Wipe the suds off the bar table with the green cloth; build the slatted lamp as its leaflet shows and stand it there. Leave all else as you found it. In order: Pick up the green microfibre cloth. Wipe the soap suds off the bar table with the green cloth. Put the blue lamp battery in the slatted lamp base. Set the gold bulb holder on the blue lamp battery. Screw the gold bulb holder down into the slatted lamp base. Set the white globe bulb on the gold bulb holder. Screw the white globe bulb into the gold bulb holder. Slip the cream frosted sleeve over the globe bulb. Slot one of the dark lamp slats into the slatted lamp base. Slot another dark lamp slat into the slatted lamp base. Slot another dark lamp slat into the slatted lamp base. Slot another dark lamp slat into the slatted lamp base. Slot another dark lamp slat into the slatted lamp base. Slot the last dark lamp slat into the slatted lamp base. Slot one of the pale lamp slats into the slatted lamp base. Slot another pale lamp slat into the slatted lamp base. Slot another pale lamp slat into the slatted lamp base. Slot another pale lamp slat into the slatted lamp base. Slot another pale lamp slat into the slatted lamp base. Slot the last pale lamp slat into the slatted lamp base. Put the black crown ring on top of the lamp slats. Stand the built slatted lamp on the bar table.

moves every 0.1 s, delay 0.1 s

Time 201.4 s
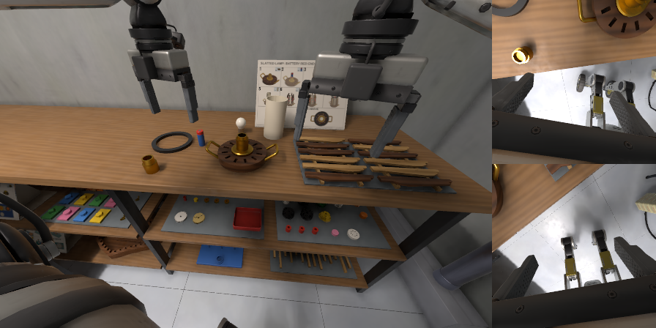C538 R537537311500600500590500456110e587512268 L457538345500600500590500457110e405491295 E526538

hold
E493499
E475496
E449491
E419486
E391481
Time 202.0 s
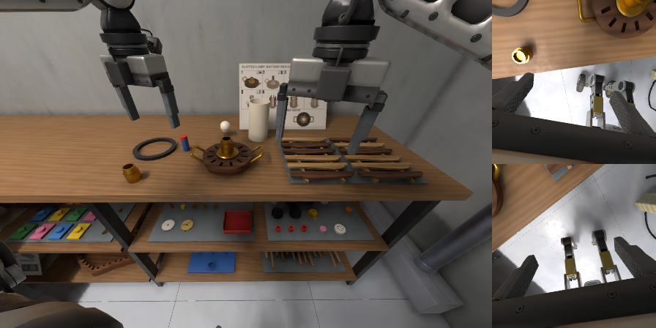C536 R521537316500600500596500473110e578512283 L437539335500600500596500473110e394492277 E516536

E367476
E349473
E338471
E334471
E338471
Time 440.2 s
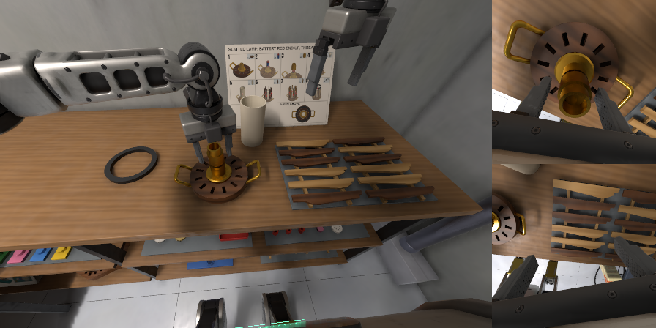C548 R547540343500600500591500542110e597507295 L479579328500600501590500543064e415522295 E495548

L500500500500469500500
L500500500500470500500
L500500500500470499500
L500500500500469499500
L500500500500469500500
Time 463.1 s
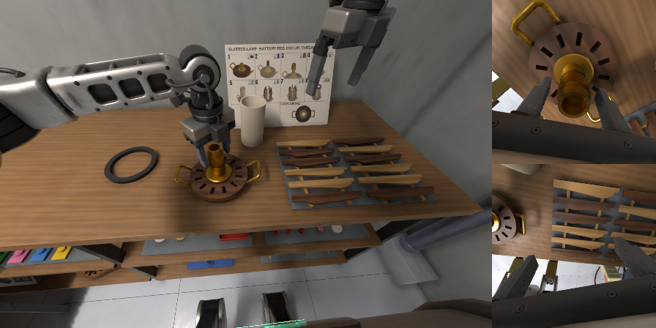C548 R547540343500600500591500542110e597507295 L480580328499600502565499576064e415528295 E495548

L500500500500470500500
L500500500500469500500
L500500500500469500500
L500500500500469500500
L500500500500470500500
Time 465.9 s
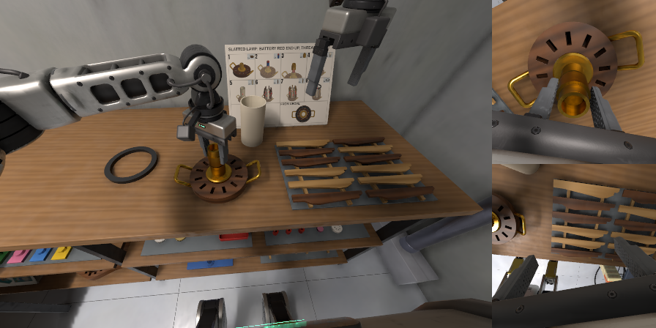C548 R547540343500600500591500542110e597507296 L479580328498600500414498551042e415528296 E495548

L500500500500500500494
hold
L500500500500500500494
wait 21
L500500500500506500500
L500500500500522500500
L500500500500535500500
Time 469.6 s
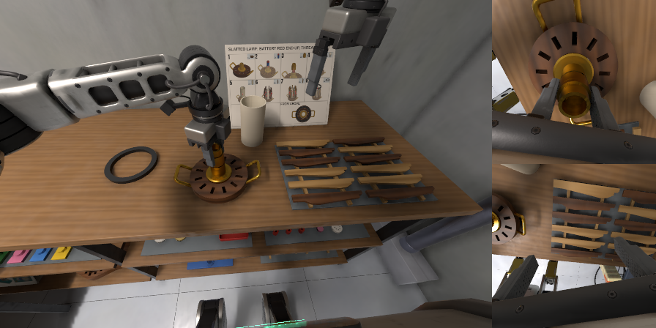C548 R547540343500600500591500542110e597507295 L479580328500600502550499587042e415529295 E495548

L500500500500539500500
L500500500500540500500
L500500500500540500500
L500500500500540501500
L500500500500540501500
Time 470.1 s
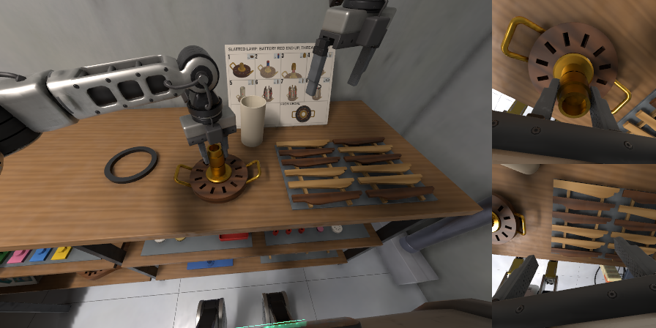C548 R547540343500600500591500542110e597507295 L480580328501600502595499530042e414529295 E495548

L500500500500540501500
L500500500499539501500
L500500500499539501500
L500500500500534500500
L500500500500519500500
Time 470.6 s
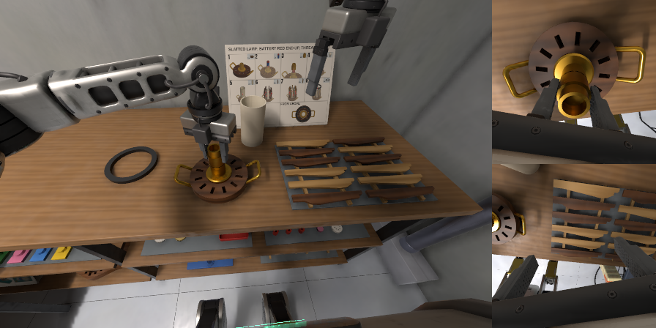C548 R547540343500600500591500542110e597507296 L480580328501600500593499464042e415529295 E495548

hold
hold
L500500500500500500522
hold
hold
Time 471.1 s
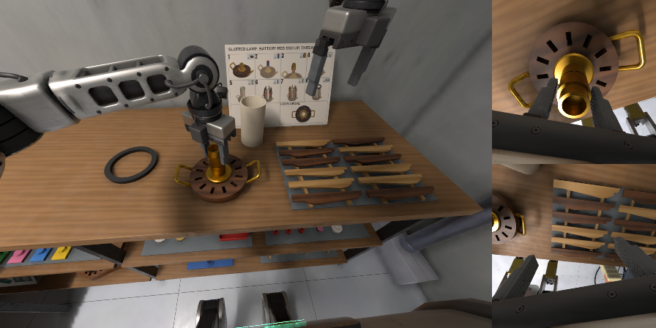C548 R547540343500600500591500542110e597507295 L480580328501600500586499449062e415529295 E495548

hold
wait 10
L500500500500495500500
L500500500500483500500
L500500500500473500500
L500500500500470500500
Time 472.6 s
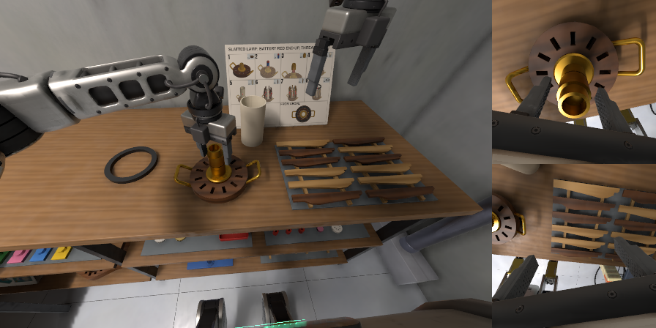C548 R547540343500600500591500542110e597507295 L480580328501600500595499470064e415529295 E495548

L500500500500470500500
L500500500500469500500
L500500500500469500500
L500500500500470500500
L500500500501470500500
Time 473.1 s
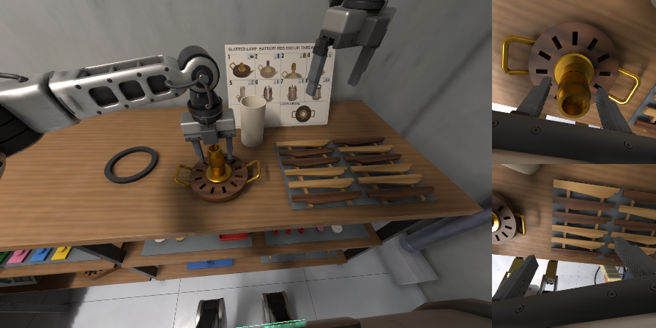C548 R547540343500600500591500542110e597507295 L480580328501600501598499521064e415530295 E495548

L500500500501469500500
L500500500500469500500
L500500500500469500500
L500500500500469500500
L500500500500470499500
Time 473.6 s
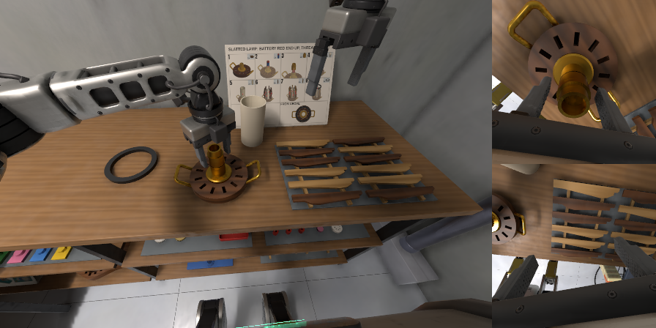C548 R547540343500600500591500542110e597507295 L480580328500600502566499576064e415530295 E495548

L500500500500470499500
L500500500500469500500
L500500499500469500500
L500500500500469500500
L500500500500469500500
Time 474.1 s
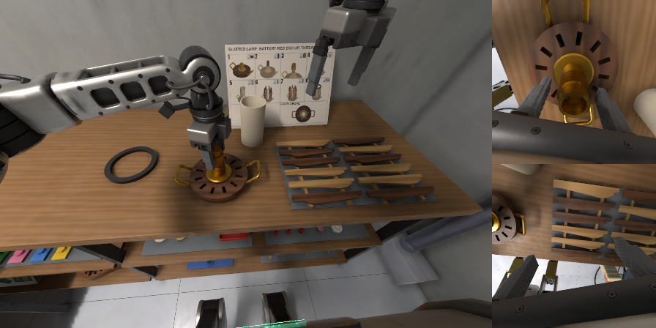C548 R547540343500600500591500542110e597507296 L479580328499600502513499599064e415530295 E495548

L500500500500470500500
L500500500500470500500
L500500500500469500500
L500500500501469500500
L500500500501469500500
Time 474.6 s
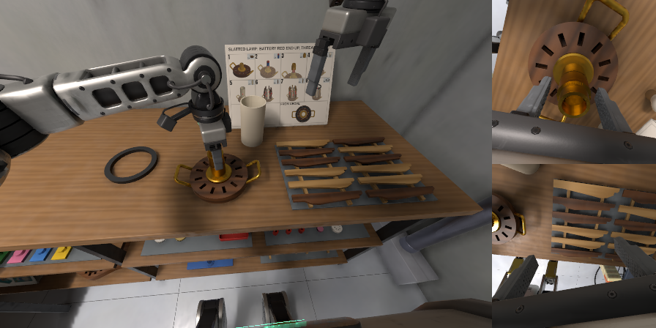C548 R547540343500600500591500542110e597507295 L479580328498600501457498590064e415530296 E495548

L500500500500469500500
L500500500500470500500
L500500500500470500500
L499500499500474500500
L499500500500486500500
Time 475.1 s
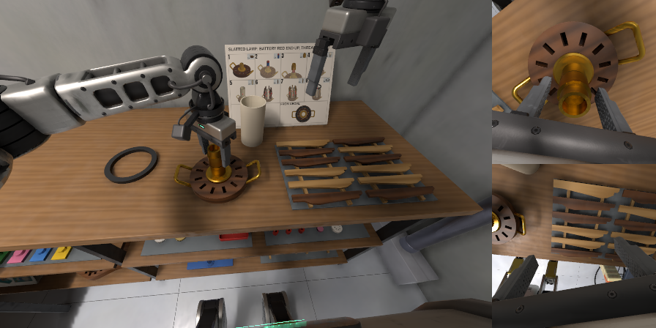C548 R547540343500600500591500542110e597507295 L479580328498600500416498554064e416531296 E495548

L500500500500496500500
L500500500
hold
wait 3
L500500500500500500494
hold
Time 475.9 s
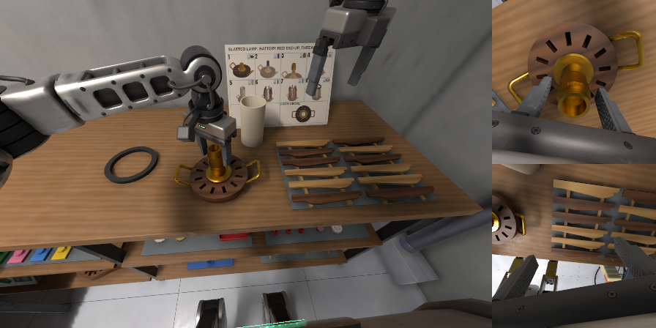C548 R547540343500600500591500542110e597507295 L479580328498600500414498551064e416531296 E495548

L500500500500500500494
hold
L500500500500500500494
hold
L500500500500500500494
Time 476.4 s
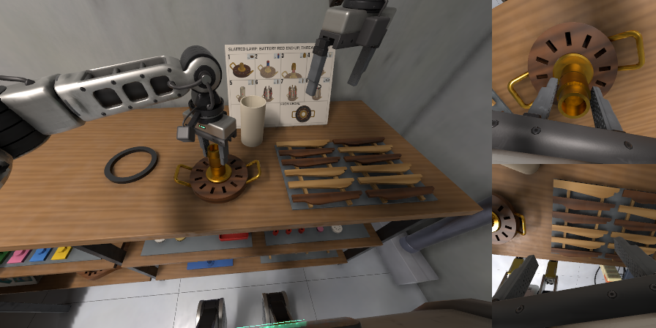C548 R547540343500600500591500542110e597507295 L479580328498600500414498551047e416531296 E495548

hold
L500500501500500500494
hold
L500500500500500500494
hold
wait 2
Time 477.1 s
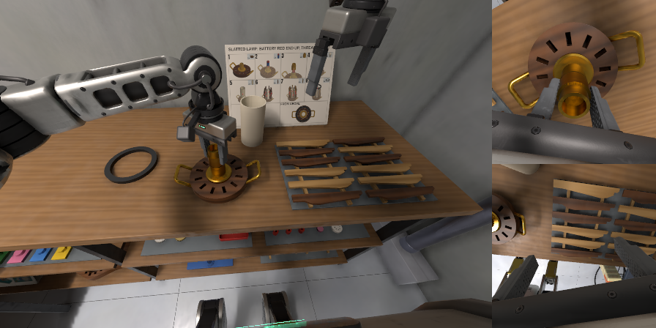C548 R547540343500600500591500542110e597507295 L479580328498600500414498551042e416531296 E495548

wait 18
L500500500500506500500
L500500501500522500500
L500500501500535500500
L500500501500539500500
L500500500500539500500
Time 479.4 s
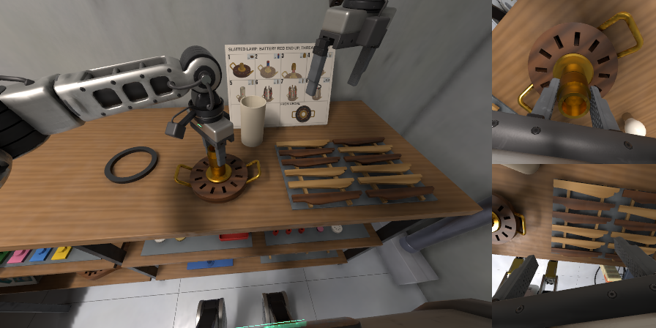C548 R547540343500600500591500542110e597507296 L479580328498600501438498578042e415531296 E495548

L500500500500539500500
L500500500500540500500
L500500500500540500500
L500500500500540500500
L500500500500540500500
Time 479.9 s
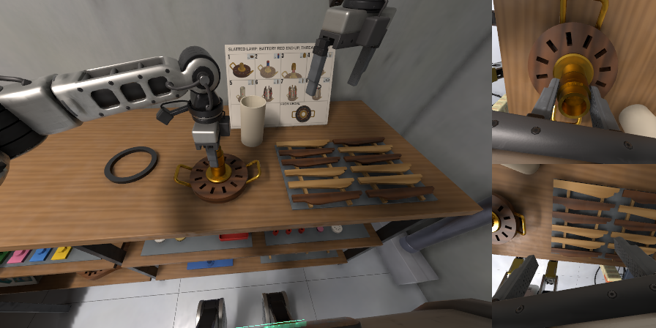C548 R547540343500600500591500542110e597507295 L479580328499600502507498600042e415531295 E495548

L500500500500540501500
L500500500500540501500
L500500500500539500500
L500500500500539500500
L500500500500540500500
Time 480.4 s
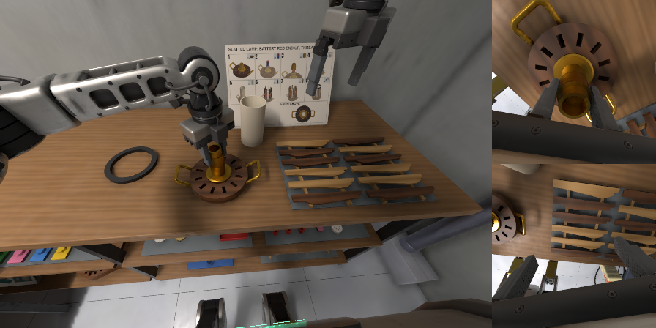C548 R547540343500600500591500542110e597507295 L479580328500600502573499568042e414531295 E495548

L500500500499540500500
L500500500499540500500
L500500500500540500500
L500500500500539500500
L500500500500539501500
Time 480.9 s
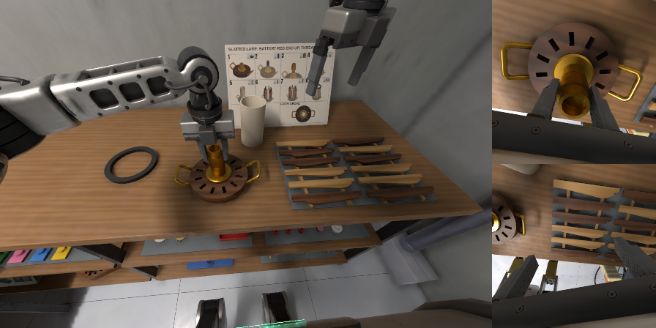C548 R547540343500600500591500542110e597507295 L480581328501600501600499493042e414531295 E495548

L500500500500540501500
L500500500500534500500
L500500500500518500500
hold
hold
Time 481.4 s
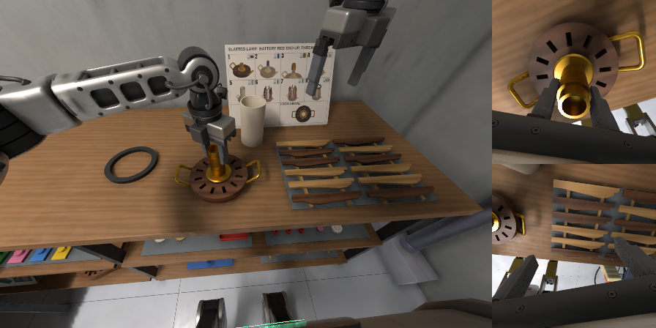C548 R547540343500600500591500542110e597507295 L480581328501600500586499449042e415531295 E495548

L500500500500500500522
hold
hold
hold
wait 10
L500500500500495500500
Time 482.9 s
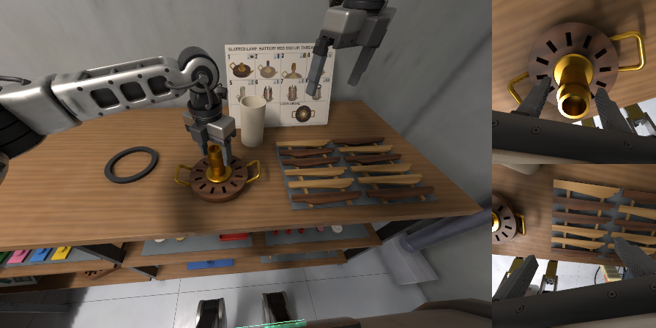C548 R547540343500600500591500542110e597507295 L480581328501600500586499449064e415531295 E495548

L500500500500483500500
L500500500500473500500
L500500500500470500500
L500500500500470500500
L500500500500469500500
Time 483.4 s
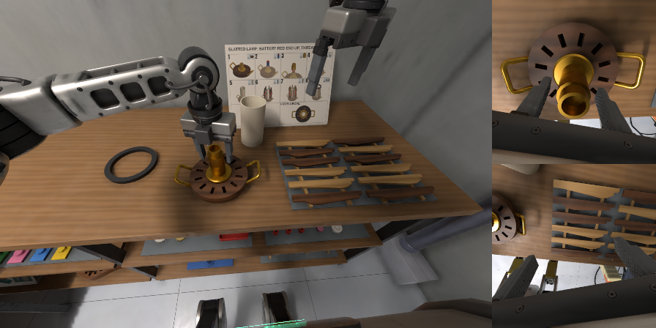C548 R547540343500600500591500542110e597507295 L480581328501600501600499492064e415531295 E495548

L500500499500469500500
L500500499500470500500
L500500500500469500500
L500500500501469500500
L500500500501469500500
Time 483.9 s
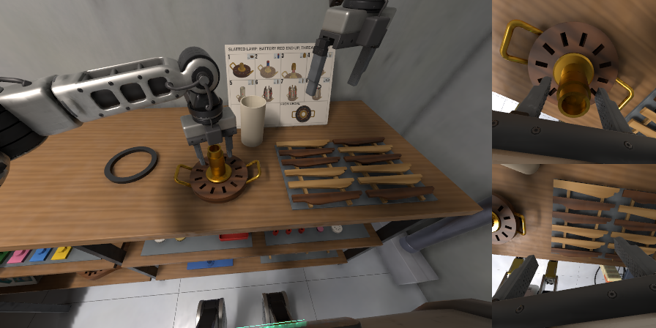C548 R547540343500600500591500542110e597507295 L480581328501600501590499544064e415531295 E495548

L499500500500470500500
L499500500500470500500
L500500500500469500500
L500500500500469499500
L500500500500469499500
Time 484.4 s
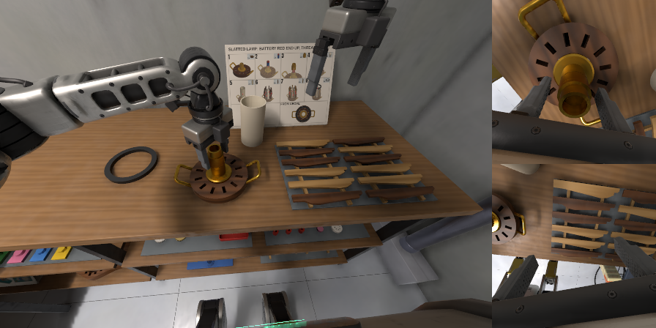C548 R547540343500600500591500542110e597507295 L479581328500600502551499586064e415531295 E495548

L500500500500469500500
L501500500500470500500
L500500500500470500500
L500500500500469500500
L500500500500469500500
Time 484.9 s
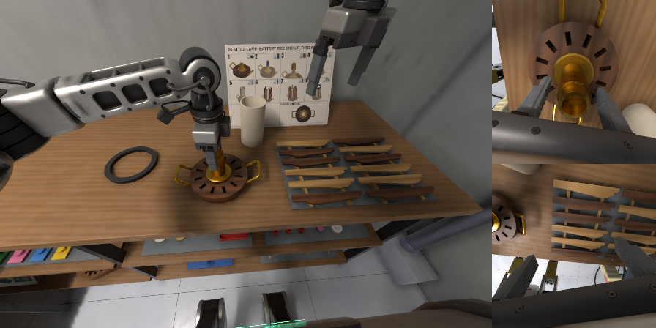C548 R547540343500600500591500542110e597507295 L479581328499600502496498600064e415532295 E495548

L500500500500469500500
L500500501500470500500
L500500500500470500500
L500500500500469500500
L500500500501469500500
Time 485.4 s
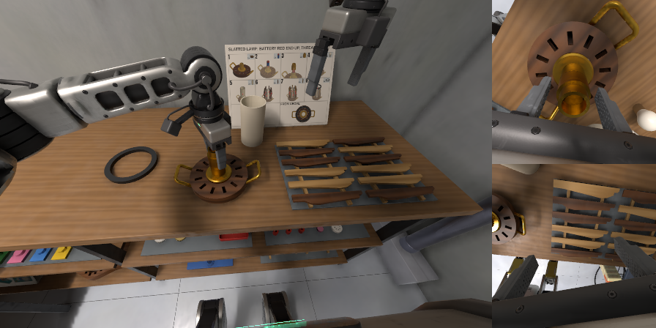C548 R547540343500600500591500542110e597507295 L479581328498600501437498578064e416532296 E495548

L500500500501469500500
L500500500500474500500
L499500500500486500500
hold
hold
